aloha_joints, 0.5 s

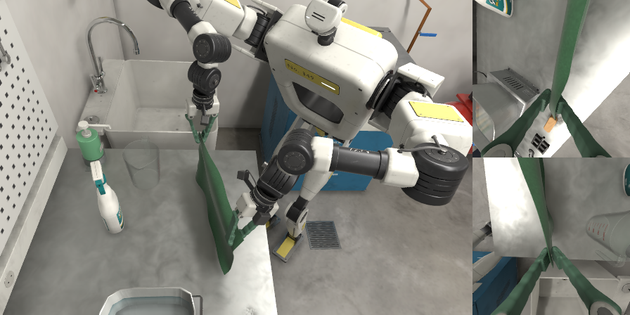R joints 152 28 -111 122 -72 19 123, 480 -189 169, 5 -2 -100, 86 -51 5, 2. L joints 135 28 -102 99 -67 -7 42, 680 144 153, 41 -16 -90, -78 46 -43, 2. Torso joints 428. Camera 1050 402 969, -54 -41 -73, -66 74 8
[2.356, 0.487, -1.780, 1.724, -1.163, -0.122, 0.727, 0.01, 2.647, 0.484, -1.938, 2.131, -1.258, 0.324, 2.150, 0.01, 0.428]

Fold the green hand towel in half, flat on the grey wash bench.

[2.289, 0.617, -1.830, 2.026, -1.135, -0.386, 0.860, 0.00, 2.568, 0.268, -1.934, 2.356, -1.263, 0.064, 2.565, 0.00, 0.428]
